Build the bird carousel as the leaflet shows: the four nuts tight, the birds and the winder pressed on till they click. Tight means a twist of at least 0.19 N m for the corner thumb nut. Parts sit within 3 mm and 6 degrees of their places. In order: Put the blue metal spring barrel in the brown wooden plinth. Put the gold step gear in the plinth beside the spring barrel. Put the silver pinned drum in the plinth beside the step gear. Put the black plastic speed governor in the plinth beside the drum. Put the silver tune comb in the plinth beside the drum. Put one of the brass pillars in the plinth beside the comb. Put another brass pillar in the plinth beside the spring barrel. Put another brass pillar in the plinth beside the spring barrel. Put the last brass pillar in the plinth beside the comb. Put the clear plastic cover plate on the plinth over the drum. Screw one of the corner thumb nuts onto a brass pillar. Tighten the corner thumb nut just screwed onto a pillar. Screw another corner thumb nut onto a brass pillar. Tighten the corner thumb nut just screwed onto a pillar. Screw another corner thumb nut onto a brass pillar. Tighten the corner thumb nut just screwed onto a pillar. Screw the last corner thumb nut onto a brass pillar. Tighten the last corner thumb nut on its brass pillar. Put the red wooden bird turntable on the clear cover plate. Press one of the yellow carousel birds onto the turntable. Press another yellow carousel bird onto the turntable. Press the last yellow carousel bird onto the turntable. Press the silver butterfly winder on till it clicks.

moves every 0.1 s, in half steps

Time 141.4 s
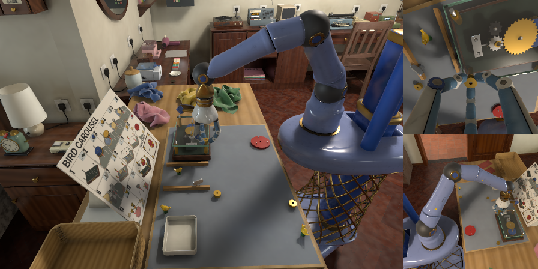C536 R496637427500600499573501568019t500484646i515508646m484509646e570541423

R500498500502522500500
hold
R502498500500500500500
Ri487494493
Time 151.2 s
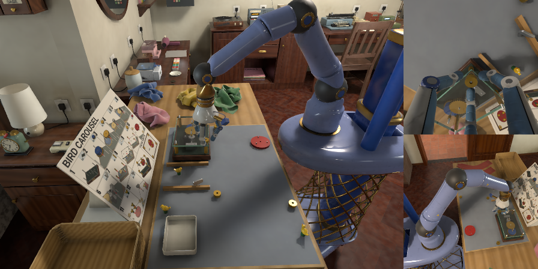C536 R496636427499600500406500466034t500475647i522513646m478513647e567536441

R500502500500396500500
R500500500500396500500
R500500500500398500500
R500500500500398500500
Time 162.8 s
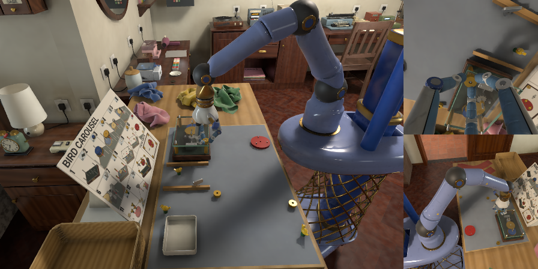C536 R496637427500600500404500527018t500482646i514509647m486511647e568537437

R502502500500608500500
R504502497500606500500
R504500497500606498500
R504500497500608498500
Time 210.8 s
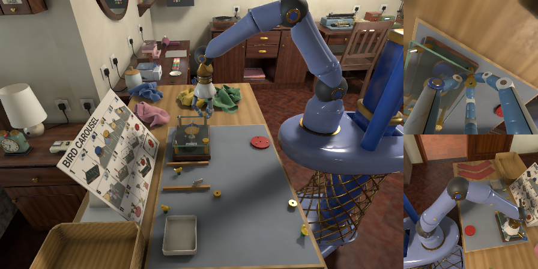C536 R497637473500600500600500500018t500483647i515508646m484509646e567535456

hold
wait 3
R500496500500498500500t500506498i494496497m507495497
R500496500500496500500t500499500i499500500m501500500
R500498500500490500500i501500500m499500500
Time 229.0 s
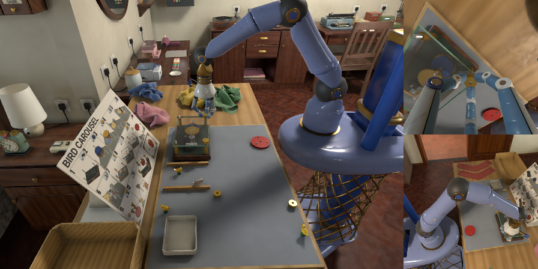C536 R497637473500600500599500515018t500483646i514508647m485509646e567535457

R502498498500520500500
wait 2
Rt500508497i488496495m509492495
Rt500503499i496499498m503497498
Rt500499500i501500500m499500500
Ri501501500m499501500
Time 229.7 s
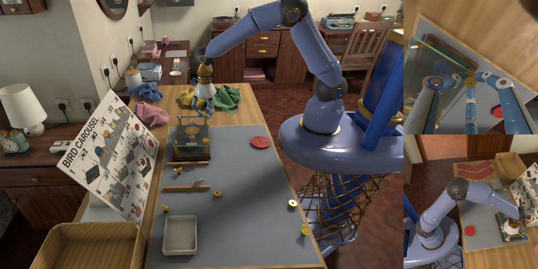C536 R497637473500600500600500506022t500481647i517509647m484510646e567535456

Rt500498500i501501500m498501500
Ri501501500m498501500
R500500500t500495499i505504499m495503500
Ri506504499m496502500
Rt500496500i504503500
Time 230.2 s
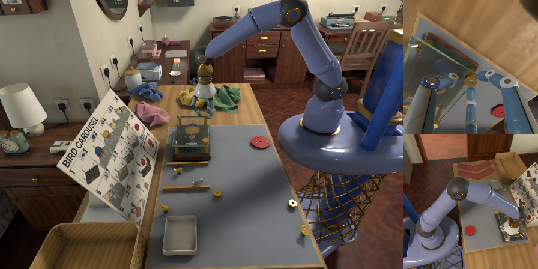C536 R497637473500600500600500506032t500476646i521512646m480512646e567535456

hold
R500500500500494500500
R500500500500456500500
R500500500500414500500
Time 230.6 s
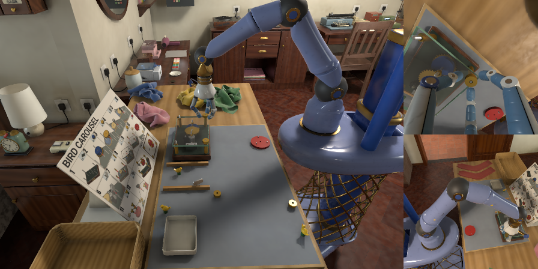C536 R497637473500600500596500529034t500475647i522513647m479512646e567535457

R500500502500396500500
R500500502500392500500
R500500500500392500500
R500500500500394500500
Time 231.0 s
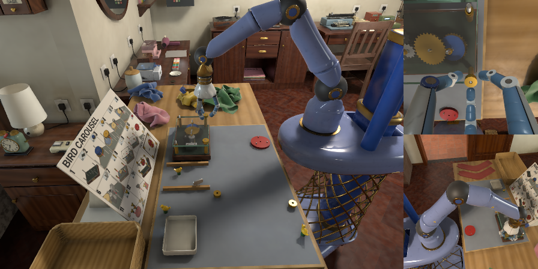C536 R497637473500600500546500589034t500475647i522513647m479512646e567534462

R500500500500394500500
R500500500498392500500
R500500500498392500500
R500500500500392500500e505502530
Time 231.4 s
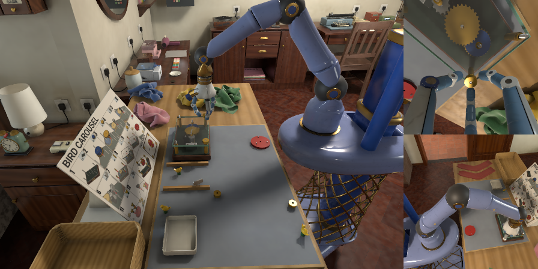C536 R497637473500600500466500594034t500475647i522513647m479512646e568535466

R502500500500392500500
R502500500500392500500
R500500500500394500500
R500500500500396500500
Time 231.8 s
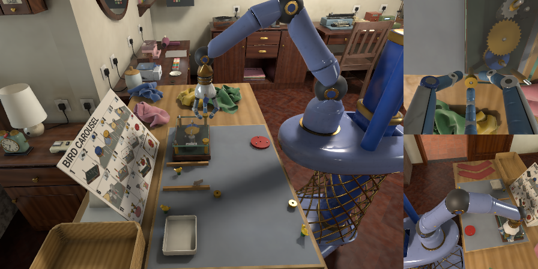C536 R497637473500600500408500540034t500475647i522513647m479512646e569535472

R500498500500394500500
R500498500500392500500
R500500500500394500500
R500500500500392500500e501510534
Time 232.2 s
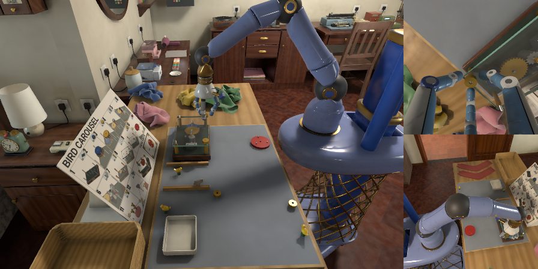C536 R497637473500600500408500461034t500475647i522513647m479512646e569536477

R500500500500392500500
R498500502500394500500
R500502500500392500500
R502500500500392500500
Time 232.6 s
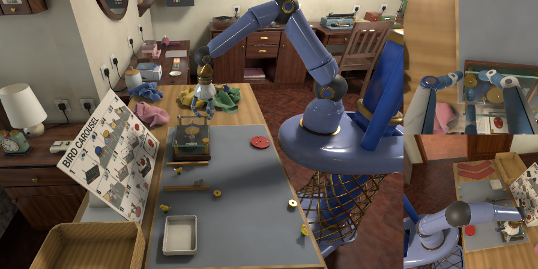C536 R497637473499600500465500406034t500475647i522513647m479512646e570538484

R502500500500394500500
R500500500500394500500
R500500502500394500500
R500500500500400500500
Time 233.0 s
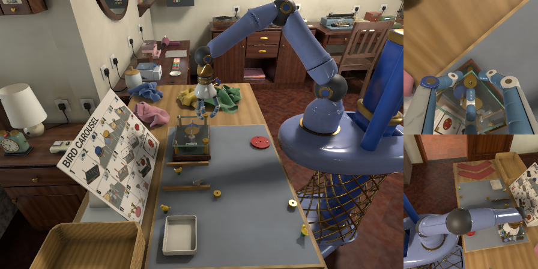C536 R497637473500600500544500410034t500475647i522513647m479512646e570541490

R500500500500438500500
R500500500500478500500
Re501502506
Rt500503500i497498500m502499500
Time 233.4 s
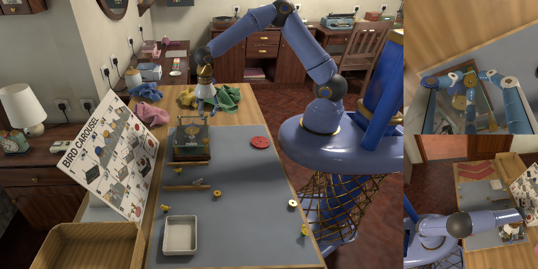C536 R497637473500600499559500420034t500475647i522513647m479512646e570542492

Rt500505500i495497500m504498500
Rt500505500i495497500
Rt500505500i495497500m504498500
Rt500505500i495497500m504497500
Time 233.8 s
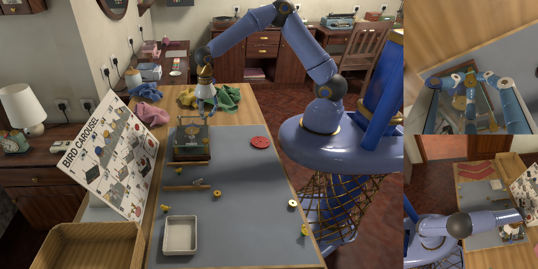C536 R497637473500600499559500419023t500481647i517510647m483510647e570543493

Rt500504500m504497500
Rt500507497i490494495m509495496
Rt500514493i482490489m516491490
Rt500514492i482490488m516490489
Rt500509495i487492492m511493493
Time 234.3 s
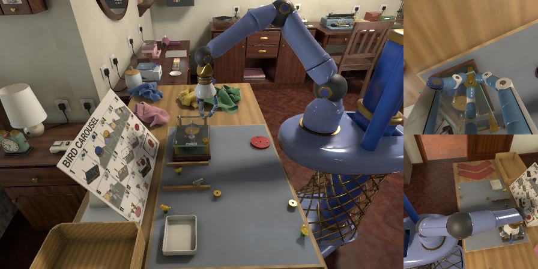C536 R497637473500600499559500419018t500483646i514509646m485509646e570543493

Ri489492494m510494495
Rt500510495i487491492m512493493
Rt500512494i485490491m514492492
R500498500500508500500t500513494i484490490m515491491
R500498500500544500500
R500498500500584500500
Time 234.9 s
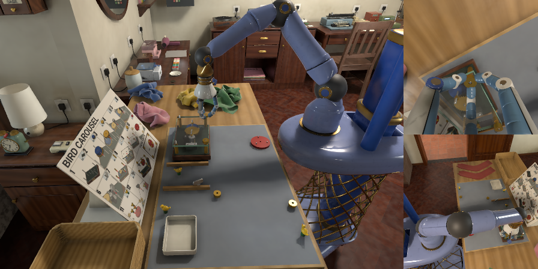C536 R497637473500600499547500412018t500483646i514508646m486510645e570542491

R500498500500602500500t500514493i482489489m515489490
R500498500500608500500t500516492i480488487m517487489
R500496500500608500500t500518491i478487485m519486487
R500496500500608500500t500519490i477486484m521485486e500490474
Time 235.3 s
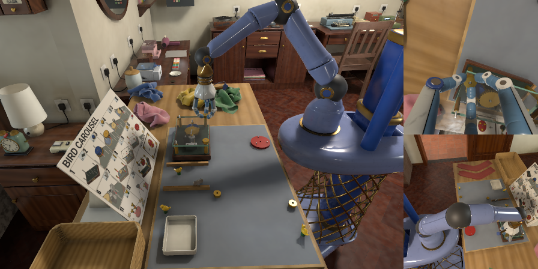C536 R497637472499600500470499405018t500483646i514508646m486509645e570538484

R500498500500608500500
R500498500500608500500
R502498500500606500500
R502498500500606498500
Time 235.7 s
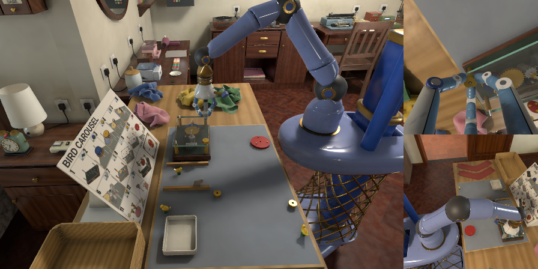C536 R497638473499600500410499456017t500483646i514508646m486509645e569537478

R502498500500608498500
R502498500500606500500
R502498500500606500500i478486485m519485486
R502498500500604500500e499496482
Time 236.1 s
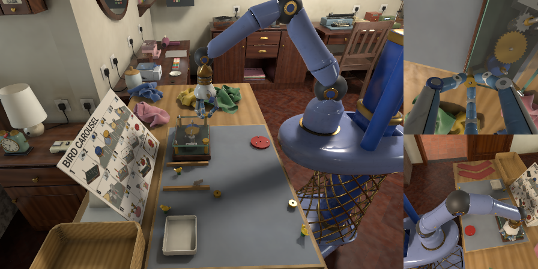C536 R497638473500600500406500535017t500483646i514508646m486509645e568536472

R502498498500584500500
R502498498500564500500
R502498498500554500500
R502498498500552500500
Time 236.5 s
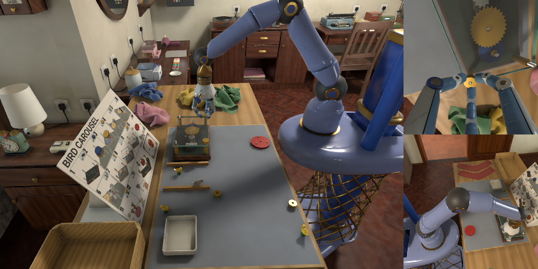C536 R497638473500600500438500578017t500483646i514508646m486509645e568535470

R504498497500552500500
R504498497500552500500
R502498498500552500500m518483486
R502498498500552500500
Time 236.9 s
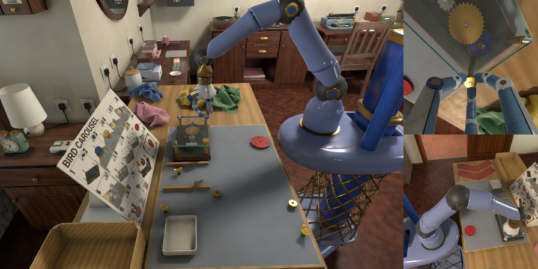C536 R497638473500600500473500596017t500483646i514508646m487510645e568535467

R502498498500552500500
R502498498500550500500
R502498498500530500500
hold
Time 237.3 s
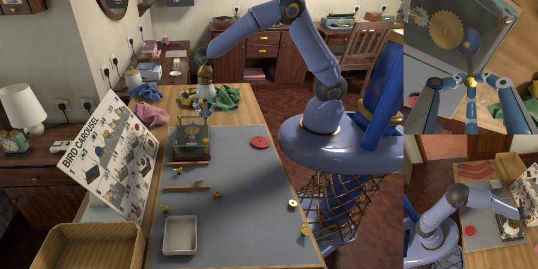C536 R497638473500600500506500600017t500483646i515507646m487510645e568535465

hold
R502498498500510500500m517482487
R502498498500522500500
R500498498500526500500
